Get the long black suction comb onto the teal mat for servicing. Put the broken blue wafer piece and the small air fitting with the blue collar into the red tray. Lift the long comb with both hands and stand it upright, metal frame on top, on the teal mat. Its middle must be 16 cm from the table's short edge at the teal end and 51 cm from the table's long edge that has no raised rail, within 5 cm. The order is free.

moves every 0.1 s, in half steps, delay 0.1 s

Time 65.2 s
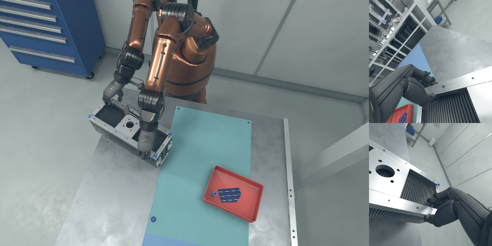C559 R444692382504600495415501448013t502526604i519548604m504556607r491563603e473632476 L480696331493600502503498600013t502480604i519459604m504451606r490444604e504616424

R508460507497500503500 L517462502497496500500
R523454510497498503500 L536458507497494500500
R538450514499496502500e508476512 L554454515496492499500
R554448517499494502500 L577438521496492499500
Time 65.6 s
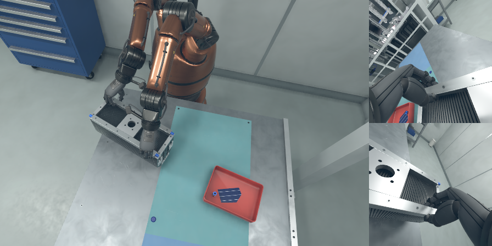C559 R447691383504600495415501447013t502527603i519548604m504556607r491563603e474630476 L483694332493600502502498600013t502480604i519459604m504451606r490444604e506614425

R565450522497492503500 L591440526497490500500
R575452523496492502500 L600450528497488500500
R577458524497492503500 L603462531498488499500
R575462523499492502500 L601466529498488499500
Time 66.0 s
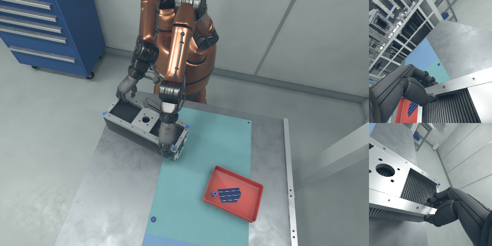C559 R461687385505600495419501442012t502527604i519548604m505556607r491564603e479624480 L500689337493600501495499600013t502480604i519459604m504451606r490444604e515606430

R575464523499492502500 L601470529498488499500
R578466523497490503500 L601472529498488499500
R578468523497490503500r499493498 L603472528498488499500
R578468523499492502500 L604474529498488499500
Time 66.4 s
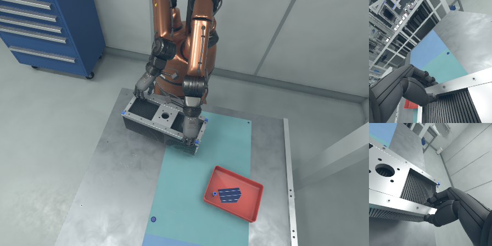C559 R478686389505600496424501435013t503527604i519548604m505556607r491564603e486619483 L520687343493600501488499599013t502480604i519459604m504451606r490444604e527600435

R577470521499492502500 L603476531498488499500
R577472521499492502500 L601478529498488499500
R577474521497492500500 L600478528498488499500
R577476521497492500500 L600482528498490499500
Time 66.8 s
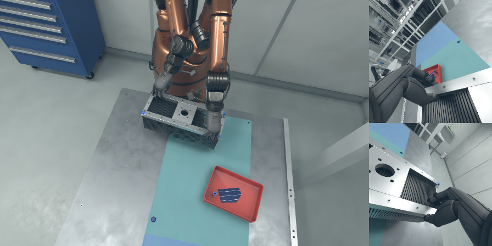C559 R496686392505600496429501430013t503527604i519548604m505556607r490564603e494617485 L542687350493600500480498598013t502480604i519459604m504451606r490444604e539597439

R577478521499490502500 L600484528497490497500
R577482521499490502500 L600488528497488497500
R572486520497492503500 L597492526498488499500
R564492518497494503500 L587500522498490499500
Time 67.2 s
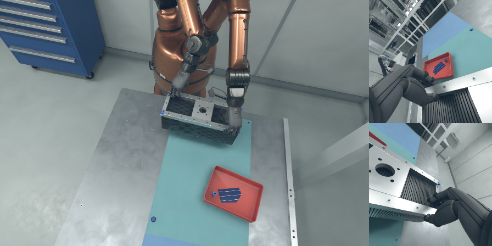C559 R513687395506600497434501425013t503527604i519548604m505556607r490564603e502617487 L562688357493600499473499596013t502480604i519459604m504451606r490444604e551596444

R552496513497494500500e523510498 L572504517498492499500e499508480
R535500512 L552508510500494497500e482504466
R520496507497498500500 L542516507498494496500e486508459
R509504505 L531550513t508481490i499508497m500510496e500518463
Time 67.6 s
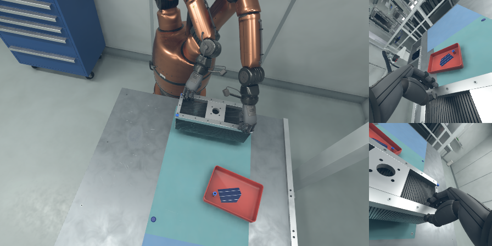C559 R526691397506600496438501422013t503527604i519548604m504556607r490564603e508619487 L576689360493600498469500595000t508460599i517466600m504455604r490450602e555596445

R507510501 L519550506t507484492i499507497e508518472
R501486498 L501500498500500500500t503509507i501491506m500502502r499501502
Lt502508506i501491505
Rt514535482r500495499 Lt502506505m501500503r499501502
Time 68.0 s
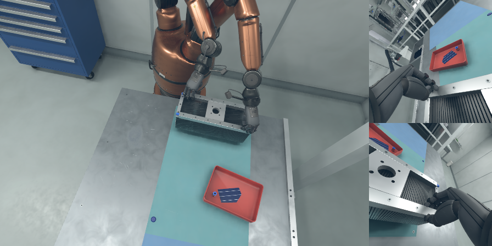C559 R526692399505600496438500421012t502526604i519548604m504555606r490563602e509619487 L579693362495600497467502595000t510458599i517467601m502457602r490456600e555598441

Lt503502501i500499500m501500500r500503500
Lt504488495i499507497m501504498r500502500
Lt505480488i499512493m501507496
R503490503 L497496503t504488493i500505498m500502499r499495501
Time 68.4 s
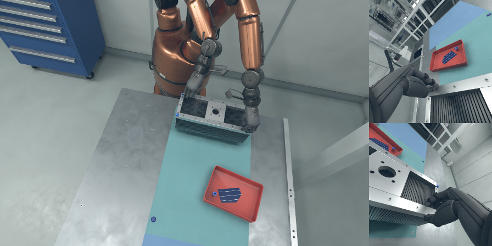C559 R526692398505600496438500421012t502527603i519548604m504556606r490564602e509619487 L579692361494600497467501595000t510459602i517463604m503456604r490458602e555598442

R503494505 L497486503t501512501i503482504m499487502r499482502
R503496508 L497470503t500534503i504467504m499472502r499474501
R503498505 L500460503t500536504i502465503r500474499
R503498505 L500458503502500501500t500532502i500475500m500483500r501483498
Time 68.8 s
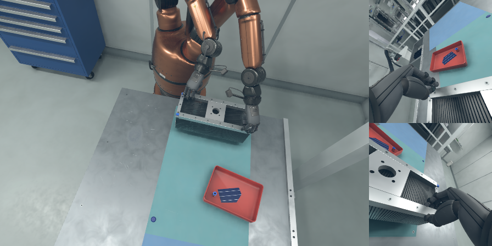C559 R527692399505600496438500421012t502527603i519548604m504556606r490564602e509619487 L578689361494600497468501595006t511466602i520451607m502444606r488443604e555597444

R503500505 L503448500t501516500i498487499m501490499r501490498e531492537
R503502505 L503438500500500500500i498494499m501495499
R503502505 L503446500
R502504504 L504460501t501501500i499499499r500499500
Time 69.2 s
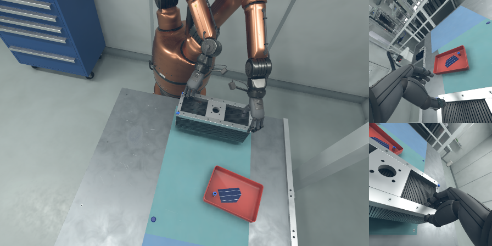C559 R527693401505600495438500422012t502527603i519548603m504555606r490563602e510618488 L578678361493600497468500595059t511496604i519425607m503425606r489425602e561595452

R502502501 L498478499
Lt501500500i499500499
L500500500
hold
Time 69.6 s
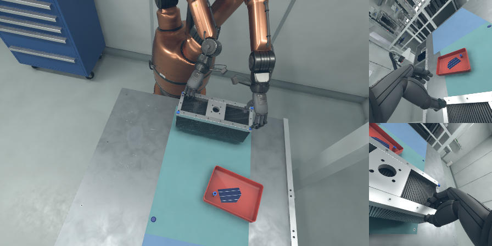C559 R527694401505600495438499421012t502526603i519548603m504555606r490563602e510617489 L579672361493600497468500595061t512497604i518424606m503424606r489424602e562595455

R500486500500500500500 L500500500
hold
Rt515535482
hold
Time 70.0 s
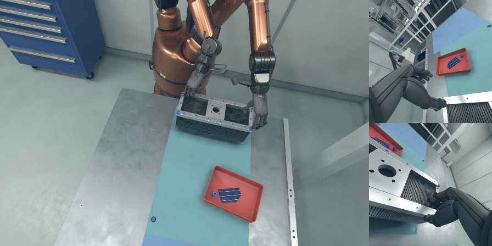C559 R527693401505600495438499421012t503526603i519548604m504555606r490563602e510617489 L579673361493600498468500595061t512497604i518424605m503424606r489424602e563595455

hold
R499484502
hold
hold
hold
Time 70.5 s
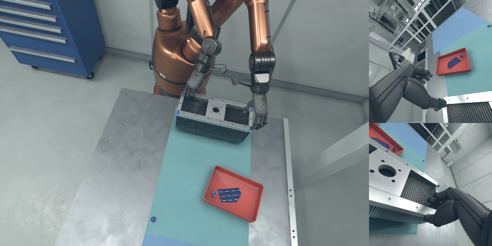C559 R527693401505600495439499421013t503526604i519548604m504555606r490563602e510617489 L579673361493600498468500595061t512497604i518424605m503424606r489424602e563595455

R500484503500500500500
hold
Rt513535483
hold
R500502503t511530486i498488494m500489495r500495499
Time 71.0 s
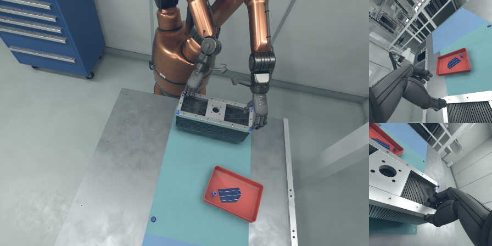C559 R527693401506600495439500421013t503527604i519548604m504556606r490563602e509616489 L579673361493600498468500595061t512497604i518424605m503424606r489424602e562595455

R502510501t505513496i499495498m500495498r500498500
R502518501502502501500t501499500i500501500m500501500r500501500
R501518498503502500500t501498500i501504501m500504501r500504500
Rt502497500i501507501m500507501r500506500
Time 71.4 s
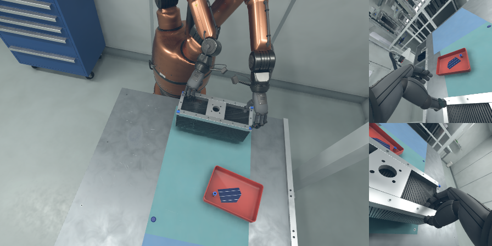C559 R527694401505600494439499421015t500523603i519548603m504555606r490563602e510617489 L579672362493600497468500595061t512497604i518424605m503424606r489424602e562595455

Rt507487501i501516502m500514500r500514500
Rt509477500i500524502m500516500r500521500
Rt513478500i499520501m499514499r500515500
Rt507489500i498512500m499509499r500505499
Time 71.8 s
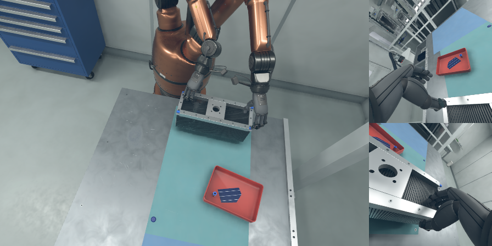C559 R527695401506600495438500421049t507507604i520568606m504570606r490581603e510618488 L579673361493600497468500595061t512497604i518424605m503424606r489424602e562595455

Rt503499500m499506499r500497500
Rt500503500m499504499r500495500
Rt500503500
R500500500i500501500r500496500
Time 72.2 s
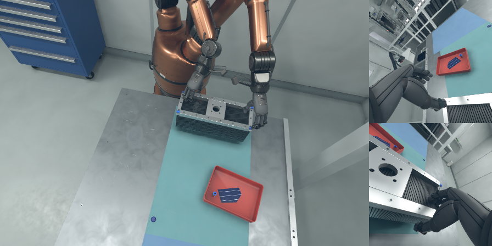C559 R527695401505600496438500421061t512502604i518575606m503577605r490580602e510618488 L579673361493600497468500595061t512497604i518424605m503424606r489424602e562595455

R500492500
R500482500
R500458500m501499500
R502434501m501498500
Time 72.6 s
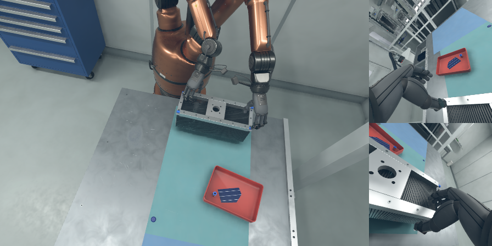C559 R527693401506600496438500421061t512503604i518575606m503578605r490577602e510618488 L579673361493600497468500595061t512497604i518424605m503424606r489424602e562595455

R502418501
R500412500
R498428499
R500452500
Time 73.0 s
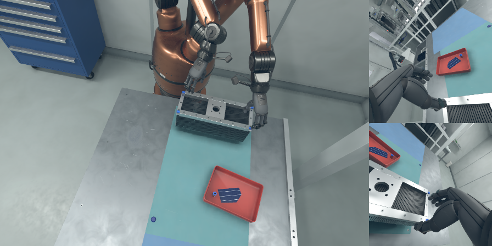C559 R527675401506600496438500421060t512503604i518576606m504576605r490577602e507613492 L579673361493600497468500595061t512497604i518424605m503424606r489424602e562595455

R500474500
hold
R500498500
hold
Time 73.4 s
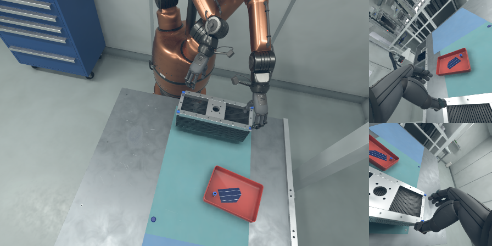C559 R527671401506600496438500421060t512503604i518576606m504576605r490577602e507612492 L579673361493600497468500595061t512497604i518424605m503424606r489424602e562595455

hold
hold
hold
hold
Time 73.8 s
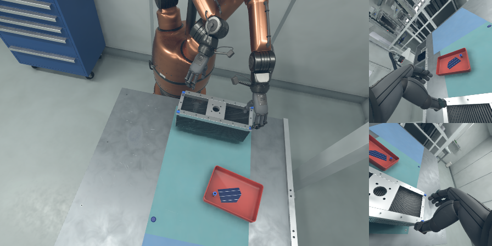C559 R527671401506600496438500421060t512503604i518576606m504576605r490577602e507612492 L579673361493600497468500595061t512497604i518424605m503424606r489424602e562595455

hold
hold
